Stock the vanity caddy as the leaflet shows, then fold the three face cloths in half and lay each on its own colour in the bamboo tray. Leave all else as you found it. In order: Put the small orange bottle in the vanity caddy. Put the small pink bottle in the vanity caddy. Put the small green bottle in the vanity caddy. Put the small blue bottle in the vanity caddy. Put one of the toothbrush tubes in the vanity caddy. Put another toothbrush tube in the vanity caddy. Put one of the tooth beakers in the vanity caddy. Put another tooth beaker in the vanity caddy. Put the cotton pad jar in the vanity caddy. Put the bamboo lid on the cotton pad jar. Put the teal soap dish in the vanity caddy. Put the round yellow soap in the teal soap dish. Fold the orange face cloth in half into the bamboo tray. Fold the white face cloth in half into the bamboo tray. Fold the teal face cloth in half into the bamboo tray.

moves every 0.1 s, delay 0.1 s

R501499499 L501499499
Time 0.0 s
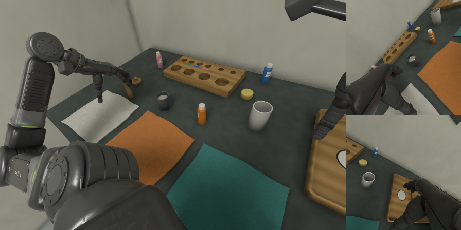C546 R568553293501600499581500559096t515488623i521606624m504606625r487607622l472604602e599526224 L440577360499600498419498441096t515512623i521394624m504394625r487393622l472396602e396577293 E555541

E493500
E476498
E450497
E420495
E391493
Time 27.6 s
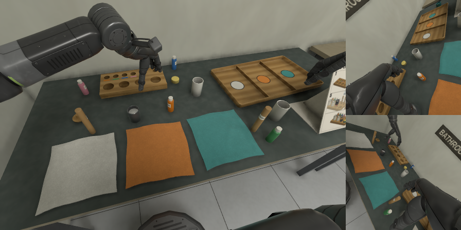C550 R608557315501600501436500577096t515488623i521606624m504606625r487607622l472604602e639549233 L492579363500600497452498412096t515512623i521394624m504394625r487393622l472396602e416542296 E489548

hold
hold
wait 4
Lr500502500
Li501500500m501500500r500520501l501508504
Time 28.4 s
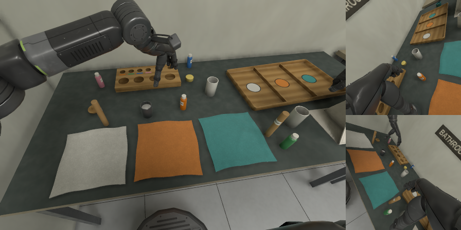C551 R611557312501600501439500579096t515488623i521606624m504606625r487607622l472604602e639549229 L497579363500600497449498414096t515512623i521394624m504394625r487394622l472396602e418541299 E491549

Li502500500r501552487l503537506
Lm502500500r502563458l507561486
Li502500500r502543447l506555457
Lr502515460l504527453
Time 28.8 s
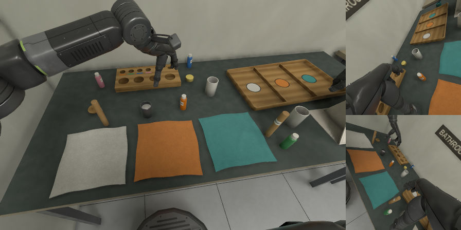C551 R611557312501600501439500579096t515488623i521606624m504606625r487607622l472604602e639549229 L497579363500600497449498414096t515512623i523395624m506394625r489459585l478457590e418541299 E491549

Lr501502486l501504471
Lr500500498l500499491
Lr500500497l501500497
Rr500499500
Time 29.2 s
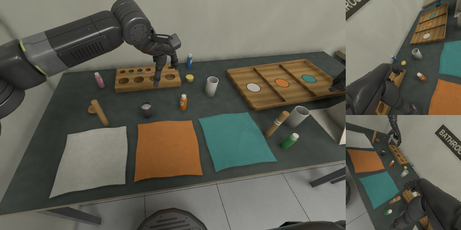C551 R611557312501600501439500579096t515488623i521606624m504606625r487607622l472604602e639549229 L497579363500600497449498414096t515512623i524395624m506394625r490460569l479461561e418541299 E491549

Ri501500500m501500500r500480501l501492504
Ri502500500r501448487l503463506
Rm502500500r502437457l507439486
Ri502500500r502457447l506445457
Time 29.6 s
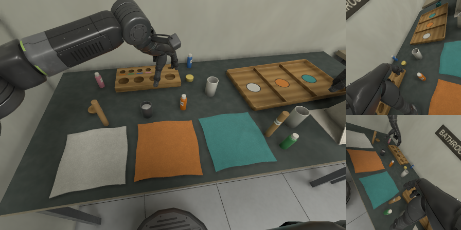C551 R611557312501600501439500579096t515488623i523606624m505606625r488555608l474566608e639549229 L497579363500600497449498414096t515512623i524395624m506394625r490460567l479461559e418541299 E491549

Rr502485460l505473453
Rr501498486
Rr500500498l500501491
R499499500t500502501i500494501m500497500r500500497l500500497 L499500500t500497501i500506501m500503500
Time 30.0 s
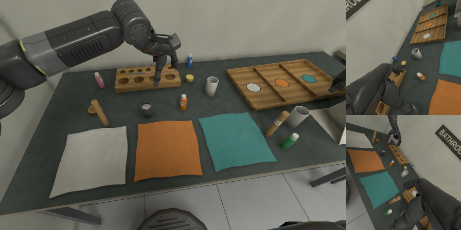C551 R611557312501600501439500579096t515488623i524605624m506606625r490540570l479539561e639549229 L497579363500600497449498414096t515512623i524395624m506394625r490460567l479461559e418541299 E491549

R503500504500504500500t500508501i500489501m500492500 L501503502t500492501i500511501m500508500
R507502508500508500500t500511501i500486501m500488500 L504507504500499500500t500488501i500514501m500512500
R511507512500512500500t500512501i500488500m500488500 L507512507t500489500i500512500m500512500
R514511515500514500500t500512500i500489500m500488500 L510515509500498500500t500489500i500511500m500512500
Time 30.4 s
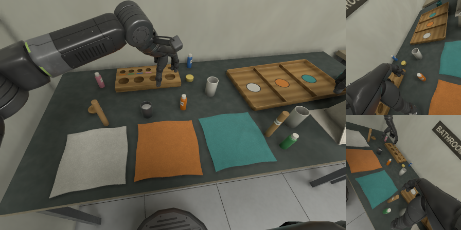C551 R614559314501600501447500585079t515499624i524591626m506595625r490540566l478539559e639549228 L499582365500600497450498414078t515501624i524409626m506405625r490460567l479461559e421543300 E491549

R514515515500516500500t500512500i500496500m500489500 L511517509t500489500i500504500m500511500
R512517515500517499500t500505500i500496500m500495500 L511516509501498500500t500493500i500504500m500505500
R509520514501516499500i500500499m500499500 L510516509501498500500t500499500i500500499m500501500
R507523513501516500500t500509500i500494500m500496500r500500499l500500499 L511516509t500491500i500506500m500504500r500500498l500500499
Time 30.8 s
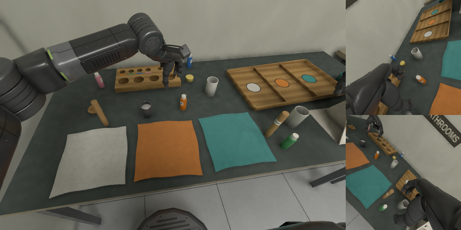C551 R620566321501600501468500595062t515508625i524584625m506586625r490540566l478539559e639547227 L503589369500600498452498412061t515492624i524416625m506414625r490460567l479461559e426546302 E491549

R506526511501516500500t500501500i500499500m500498500r500501500l501500500 L511517509500498500500t500498500i500501500m500502500r500500499l500499500
R505527510500517500500t500507499i500495500m500496499r500500499 L511517509t500491499i500505500m500505499
R504529509500517499500t500498500i500502500m501500500r500500501l500500501e500500498 L511516510500498500500t500503500i500498500m501500500l500500501
R501530508500516499500 L510516510501498500500m500499500
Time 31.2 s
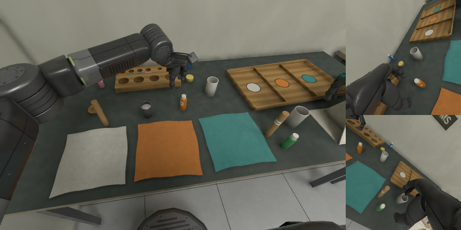C551 R623578325501600500492500600053t515513624i524581625m506582625r490540566l479539559e639547226 L508596373500600497454497411051t515485624i524419625m506418625r490460566l479461559e434550304 E491549

R499535507501516500500 L510517509501498499500
R497541506501516500500 L509517509
R495543504501515500500m499500500r500500499 L509516509500498500500
R493542504500513500500 L509515509
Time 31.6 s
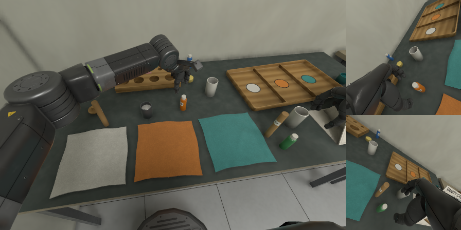C551 R622595327501600501514499599058t515511625i524584625m507583625r490540567l478539560e639545227 L512604377501600497456498410058t515490624i524416625m506416625r490460566l479461560e441555304 E491549

R494534502500510500500e501502510 L508513507501498500500
R495524500500506499500 L505509505e512503501
R496512499500503499500 L502503503
hold
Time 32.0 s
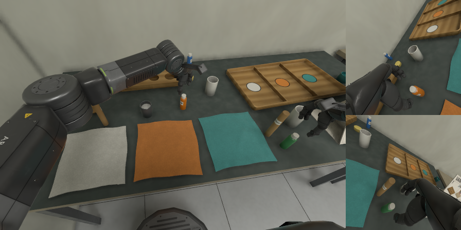C551 R620606327502600500524500597058t515511625i524584625m506583625r490540566l478539560e639545230 L515607380500600498458498409058t515490624i524416625m506416625r490460566l479461560e445556304 E491549

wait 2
L499499499
hold
R499498499
R499497498
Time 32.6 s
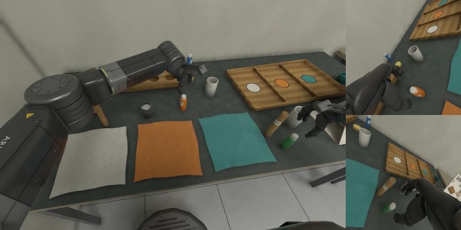C551 R620606327502600500524500597058t515511625i524584625m506583625r490540566l478539560e639545230 L515608380500600498458499409058t515490624i524416625m506416625r490460566l479461560e445556304 E491549

hold
hold
hold
R499507499e500504500 L499506500
R500515499 L500514500
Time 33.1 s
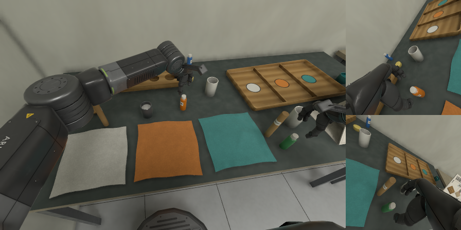C551 R620606327502600500524500597058t515511625i524584625m506583625r490540566l478539560e639545230 L515608380500600498458499409058t515490624i524416625m506416625r490460566l479461560e445556305 E491549

R500524499 L500523499
R500530500501501501500 L499526499
R500533500 L499530499499500500500
R500532500 L500528500
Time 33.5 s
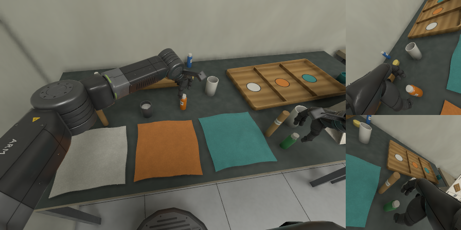C551 R621616327501600500525499597058t515511625i524584625m506583625r490540566l478539560e639545232 L515617380501600498458498409058t515490624i524416625m506416625r490460566l479461560e447562304 E491549

R500526500 L500522500
R499518499 L500516499e506505498
R499509499 L499507499
L499501499
